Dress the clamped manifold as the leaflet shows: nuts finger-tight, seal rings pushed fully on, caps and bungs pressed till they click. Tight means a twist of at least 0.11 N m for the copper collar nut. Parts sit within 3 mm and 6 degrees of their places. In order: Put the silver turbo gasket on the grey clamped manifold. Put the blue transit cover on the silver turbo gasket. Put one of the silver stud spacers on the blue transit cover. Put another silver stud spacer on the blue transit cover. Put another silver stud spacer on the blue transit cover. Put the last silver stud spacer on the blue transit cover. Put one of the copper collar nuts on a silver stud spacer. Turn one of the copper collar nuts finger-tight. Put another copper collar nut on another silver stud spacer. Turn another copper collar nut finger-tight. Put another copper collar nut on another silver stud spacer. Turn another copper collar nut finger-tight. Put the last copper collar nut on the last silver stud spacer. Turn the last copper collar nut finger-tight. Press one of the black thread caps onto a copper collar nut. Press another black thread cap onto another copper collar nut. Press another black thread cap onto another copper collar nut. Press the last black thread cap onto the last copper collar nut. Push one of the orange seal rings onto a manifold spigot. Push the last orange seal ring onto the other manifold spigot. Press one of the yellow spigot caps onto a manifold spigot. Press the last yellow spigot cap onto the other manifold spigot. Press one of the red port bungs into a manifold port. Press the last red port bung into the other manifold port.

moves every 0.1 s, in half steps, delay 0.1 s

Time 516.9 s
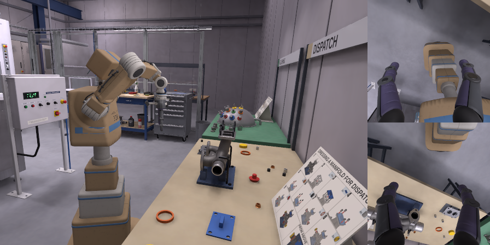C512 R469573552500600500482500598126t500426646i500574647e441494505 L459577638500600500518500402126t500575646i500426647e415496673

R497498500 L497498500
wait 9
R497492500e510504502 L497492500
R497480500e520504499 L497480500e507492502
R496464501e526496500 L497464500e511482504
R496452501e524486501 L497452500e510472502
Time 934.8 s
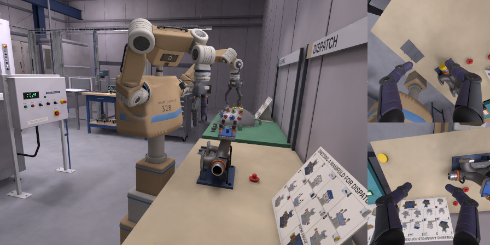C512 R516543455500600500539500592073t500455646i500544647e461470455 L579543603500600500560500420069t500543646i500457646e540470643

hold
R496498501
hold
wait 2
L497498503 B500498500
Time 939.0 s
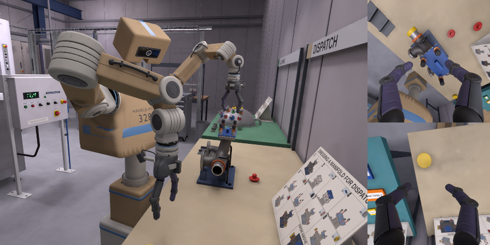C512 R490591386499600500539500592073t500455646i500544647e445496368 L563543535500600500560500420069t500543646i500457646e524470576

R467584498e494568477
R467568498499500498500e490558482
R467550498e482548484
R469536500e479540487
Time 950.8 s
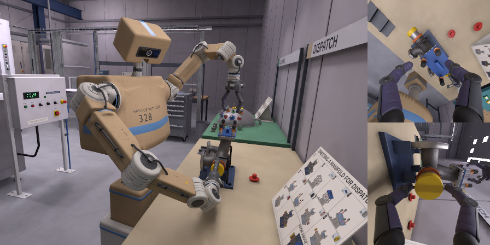C512 R541604479527499596500400499069t500457645i500543646e471570400 L563543535500600500560500420069t500543646i500457646e524470576

hold
R496496495 Lt500488500i500512500
R494496489
R489496478 Lt500488500i500512500
R486494465 Lt500498500i500502500
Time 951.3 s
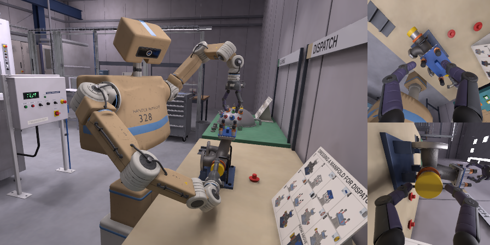C512 R540604477527499596500400499069t500457645i500543646e470570399 L563543535500600500560500420050t500533646i500467647e524470576

R480482444492500499500 Lt500492498i500511498
R470468426481500495500e474448418 Lt500495500i500505500
R462452415470498491500e469420402 Lt500495500
R459440412463496489500e465400404 Lt500495499i500507499
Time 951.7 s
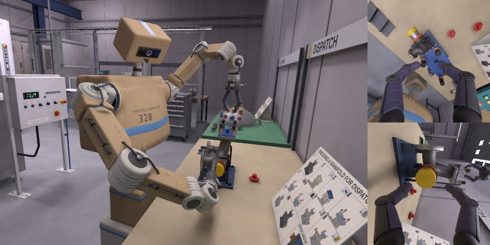C512 R536600464528508596498400509069t500457645i500543646e466564387 L563543535500600500560500420035t500526646i500474646e524470576

R457434416456494490500 Lt500486495i500521493
R457430416449490488500 Lt500501500i500500501
R460430419444486489500 Li500494502
R462434422444484489500 Lt500508503
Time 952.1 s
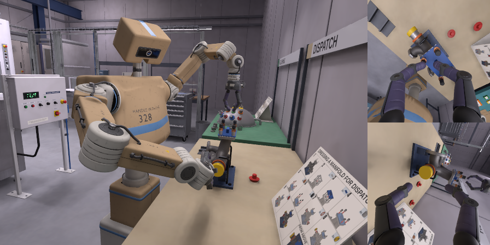C512 R527587445526538589488410542070t500457645i500543646e457541369 L563543535500600500560500420020t500520644i500484644e524470576

R463436427446482490500
R465436428444480492500
R464436431444478494500
R464436431442476496500
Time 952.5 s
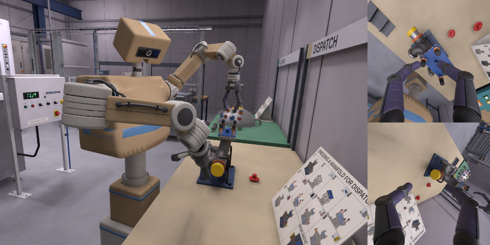C512 R519575429521569570475435572070t500457645i500543646e450518364 L563543535500600500560500420034t500526646i500475647e524470576

R464436431443474500500
R463436430444474502500e507398541
R463432427446472503500e506398549
R462432425448472506500e504404556
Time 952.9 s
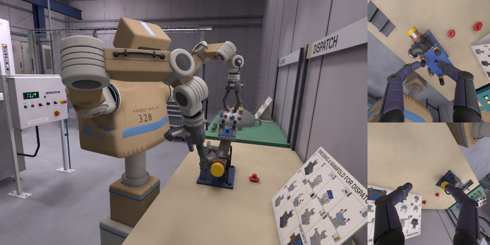C512 R512562412512591540460467586070t500457645i500543646e449497368 L563543535500600500560500420034t500526646i500475647e524470576

R461432424452474508500e498406564
R462434425457476507500e492410569
R465438433464480506500e491424564
R470448444474486506500e495448551
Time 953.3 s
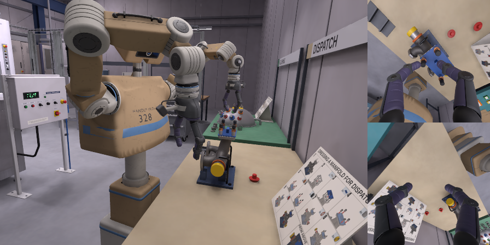C512 R504549395504599511445493583070t500457645i500543646e446478380 L563543535500600500560500420034t500526646i500475647e524470576

R478464461484490505500
R487478477490494503500
R494488489494498502500
R497494497
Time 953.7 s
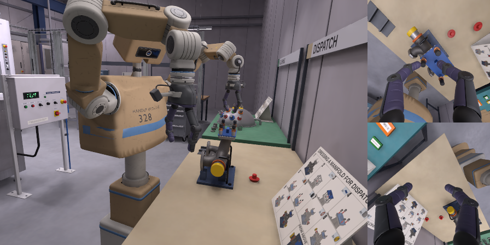C512 R500543387501600501440500580070t500457645i500543646e443471386 L563543535500600500560500420034t500526646i500475647e524470575

hold
hold
hold
B500500499
B500500490
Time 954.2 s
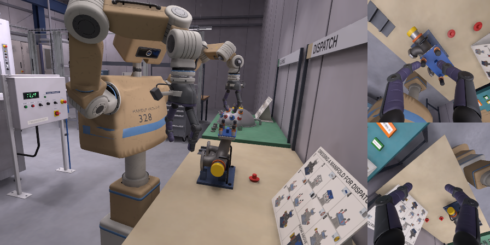C512 R500543387500600500440500580070t500457645i500543646e444470387 L563543535500600500560500420034t500526646i500475647e524470576

B499500474
B499500457
B499500445
B498500439
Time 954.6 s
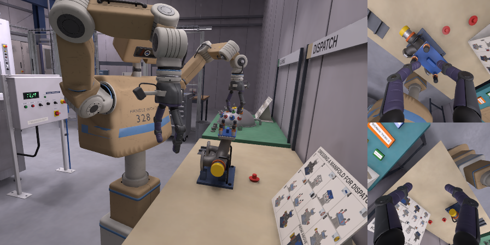C512 R489543383500600500448500585070t500457645i500543646e436470388 L565543524500600500552500415034t500526646i500475647e529470570

B498500441
B499500448
B499500461
B499500479
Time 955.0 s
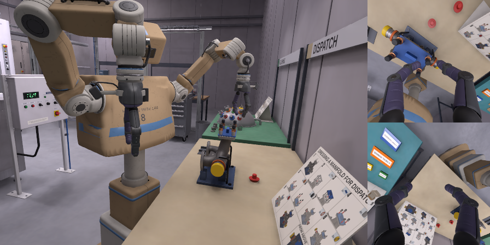C512 R469543377501600500463500593070t500457645i500543646e416470391 L567543504500600500538500407034t500526646i500475647e539470555

hold
hold
hold
hold
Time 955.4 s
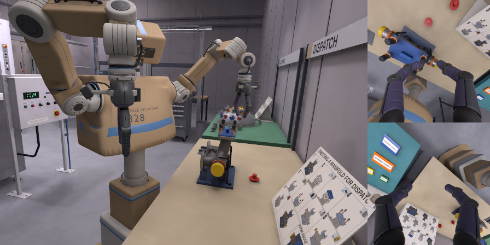C512 R466543377500600500465500594070t500457645i500543646e412470392 L567543502500600500536500407034t500526646i500475647e541470551

hold
L503498500
L511498501
L524508501
L537522501
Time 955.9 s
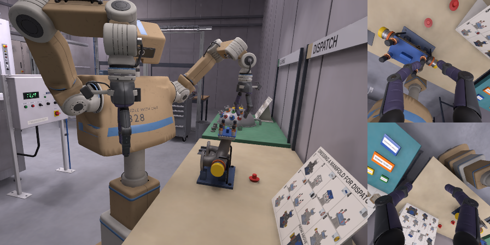C512 R466543377500600500465500594070t500457645i500543646e412470392 L569543501500600500536500407034t500526646i500475647e542470550

L548540499
L555552501
L559566503
L559578506
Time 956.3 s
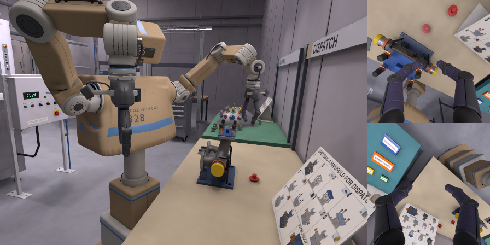C512 R466543377500600500465500594070t500457645i500543646e412470392 L579552501499600500536500407034t500526646i500475647e546475546

L555584507e544562485
L550590511e548574489
L540594514e543576496
L531596516e536574499
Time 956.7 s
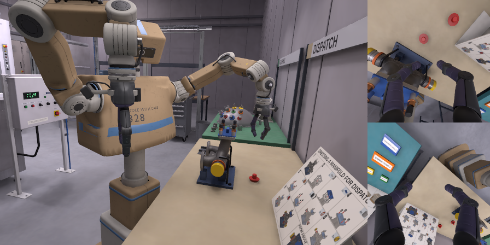C512 R466543377500600500465500594070t500457645i500543646e412470392 L592570502499600500535500407034t500526646i500475647e556488543

L520600518e532576505
L510596518e526572510
L499590521e521568516
L492580522e515558519
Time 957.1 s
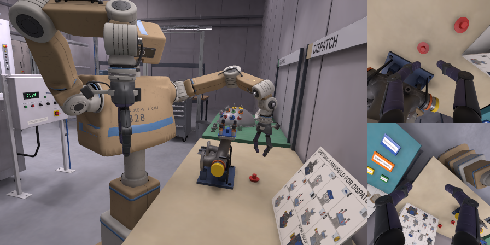C512 R466543377500600500465500594070t500457645i500543646e412470392 L597592506499600500536500407034t500526646i500475647e562504544

L487566519e511550517
L484548515e507540515
L485530510
L488516507
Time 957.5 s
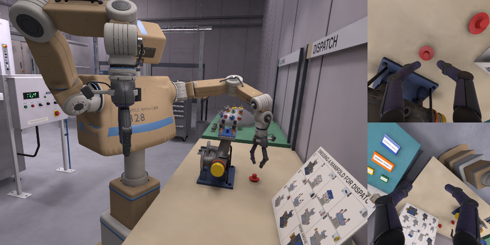C512 R466543377500600500465500594070t500457645i500543646e412470392 L595607509500600500536500407034t500526646i500475647e565514549

L493504504
hold
hold
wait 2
L499498498
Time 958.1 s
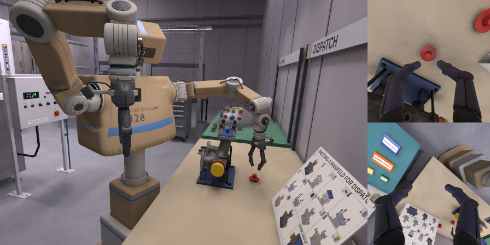C512 R466543377500600500465500594070t500457645i500543646e412470392 L594610510500600500536500407034t500526646i500475647e565516550

hold
hold
hold
L497504503
L497514503
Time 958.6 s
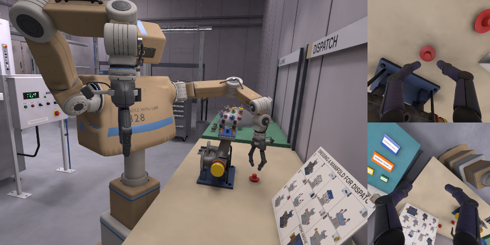C512 R466543377500600500465500594070t500457645i500543646e412470392 L594610510500600500536500407034t500526646i500475647e565516550

L495528504
L495540504
L497542503
L497534503t500495500i500505500
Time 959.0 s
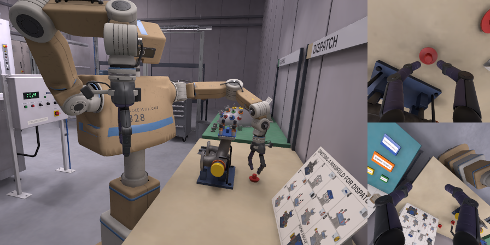C512 R466543377500600500465500594070t500457645i500543646e412470392 L594616510500600500536500407034t500526646i500475647e566520549

L497522503
L497512503t500495500i500505500
L497504500t500495500i500505500
Lt500495500i500505500
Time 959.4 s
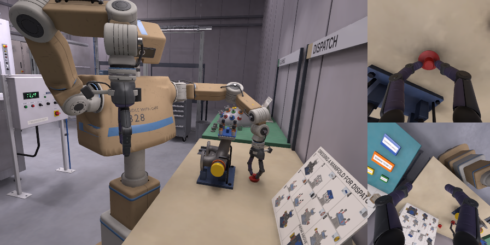C512 R466543377500600500465500594070t500457645i500543646e412470392 L594623511500600500536500407025t500521646i500479647e566523548

Lt500495500i500505500
Lt500499499i500502499
Lt500495498i500508497
Lt500491496i500514494
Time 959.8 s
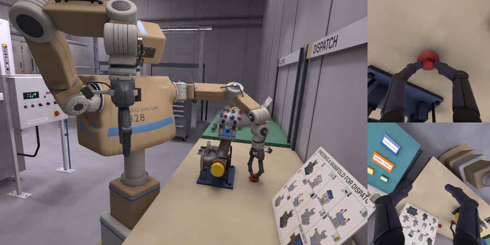C512 R466543377500600500465500594070t500457645i500543646e412470392 L594623511500600500536500407019t500517647i500482647e566523548

Lt500489496i500516494
L497492503
L497486500t500489496
L497478500
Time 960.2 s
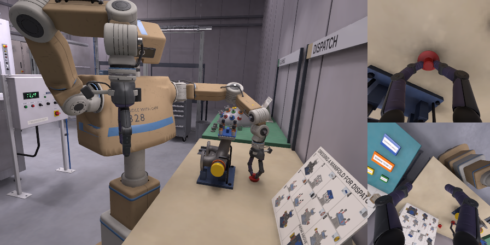C512 R466543377500600500465500594070t500457645i500543646e412470392 L594623511500600500536500407017t500517646i500483646e566523548

L497466500
L499444498
L502424496
L510412487
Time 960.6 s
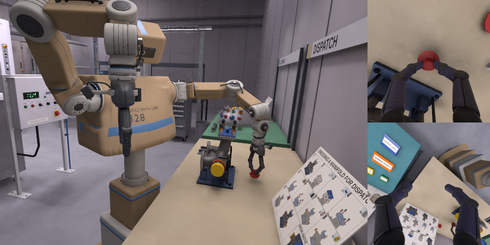C512 R466543377500600500465500594070t500457645i500543646e412470392 L594615510500600500536499407017t500516646i500483646e565519550

L515406475
L502402467
L485402469
L470400476e481434480
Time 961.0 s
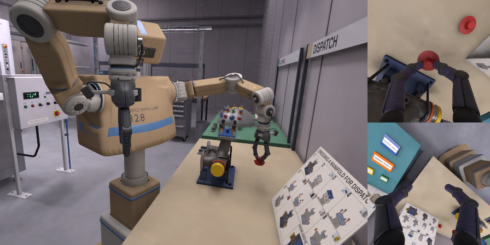C512 R466543377500600500465500594070t500457645i500543646e412470392 L596596506500600499536499407017t500516646i500483646e564509547

L457406486e476428489
L451406491e469426494
L448408493e466428497
L445410496e462430498
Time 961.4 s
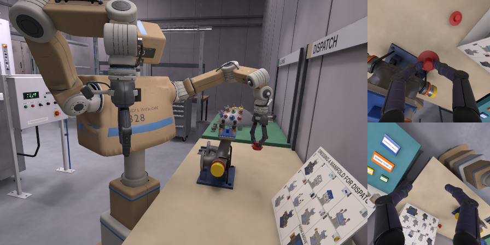C512 R466543377500600500465500594070t500457645i500543646e412470392 L589575501501600499536499407017t500516646i500483646e559494546

L445412499e458432499
L443412500e455438498
L444416502e455444498
L450430502e456452497
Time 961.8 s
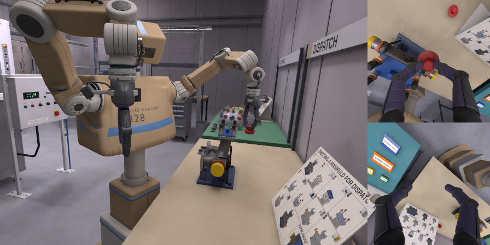C512 R466543377500600500465500594070t500457645i500543646e412470392 L577556500501600500536499407017t500516646i500483646e549479549

L457444501501502502500
L468464503
L480480504
L490492503
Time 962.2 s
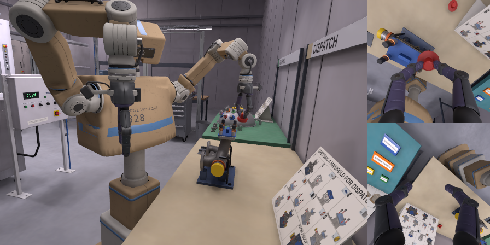C512 R466543377500600500465500594070t500457645i500543646e412470392 L568544501501600500535500406017t500516646i500483646e542471550

hold
hold
hold
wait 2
L497500503
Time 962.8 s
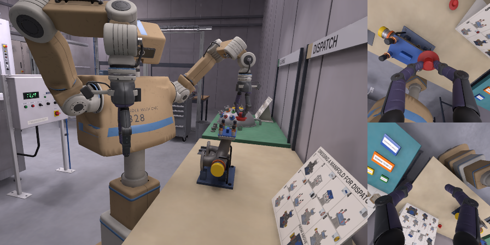C512 R466543377500600500465500594070t500457645i500543646e412470392 L567543501500600500535500406017t500516646i500483646e541470550

hold
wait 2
B500500501
B500500505
B500500512
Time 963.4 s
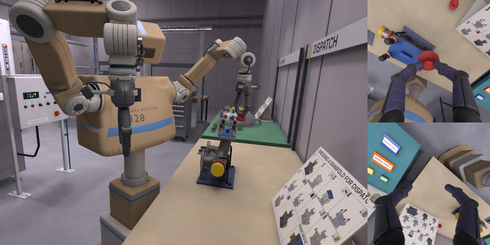C512 R466543377500600500465500594070t500457645i500543646e412470392 L567543501500600500535500406017t500516646i500483646e541470550

B500500519
L500498503 B500500525
B500500531
B500500537
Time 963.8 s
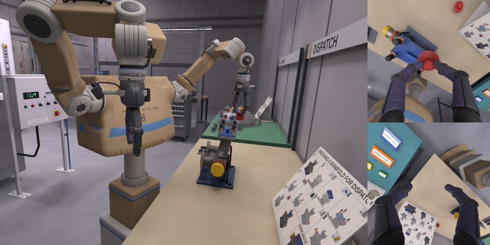C512 R473543378500600500460500591070t500457645i500543646e418470391 L567543508500600500540500408017t500516646i500483646e538470556

B500500543
B500500548
B500500554
B500499559
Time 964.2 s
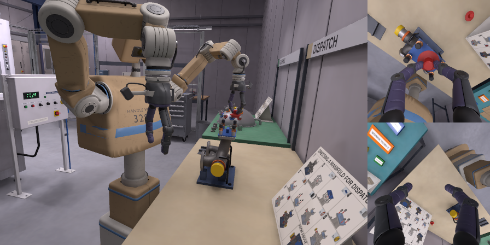C512 R488543383500600500448500586070t500457645i500543646e432470388 L565543523500600500551500414017t500516646i500483646e530470567

B499499563
B499500569
B500500572
B500500575
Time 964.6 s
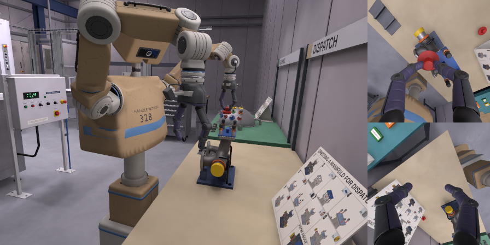C512 R508543393500600500433500574070t500457645i500543646e453470388 L557543545500600500567500425017t500516646i500483646e515470582

B500500578
B500500581
B500499581
B500499582
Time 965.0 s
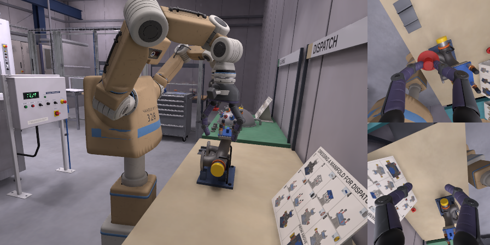C512 R531543411500600500417500556070t500457645i500543646e478470393 L543543571500600500582500443017t500516646i500483646e494471597

B500500585
B499500587
B499500586
B500500585
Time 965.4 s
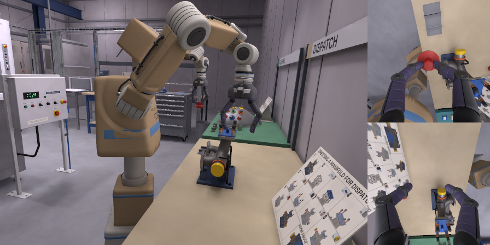C512 R550543436500600500406500534070t500457645i500543646e503470405 L522543593500600500594500466017t500516646i500483646e467471606

B500500584
B500499583
B500499580
B500500578
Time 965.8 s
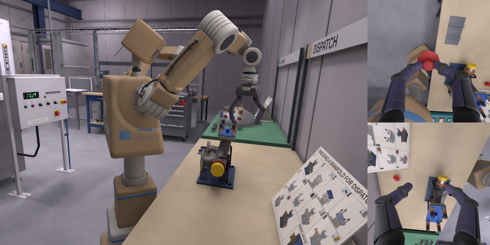C512 R562543465500600500400500509070t500457645i500543646e525470423 L495543610500600500600500490017t500516646i500483646e439471608

B500500575
B500500570
B499500568
B499500562
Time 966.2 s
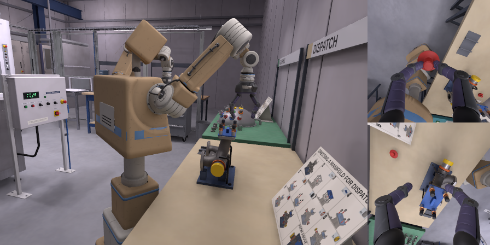C512 R567543493500600500401500486070t500457645i500543646e540470444 L468543619500600500599500513017t500516646i500483646e414471604

B500499559
B500499553
B500500548
B500500542
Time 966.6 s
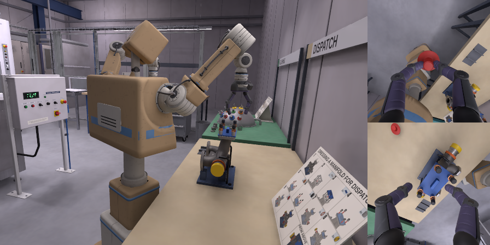C512 R566543514500600500405500469070t500457645i500543646e548470461 L446543621500600500595500531017t500516646i500483646e396471597

B500500537
B500500530
B500500524
B500500518
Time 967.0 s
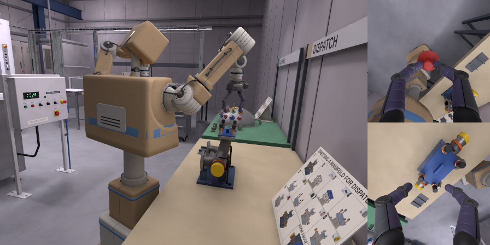C512 R563543528500600500409500458070t500457645i500543646e551470473 L432543620500600500591500541017t500516646i500483646e385471591

B500500511
B500500505
hold
hold
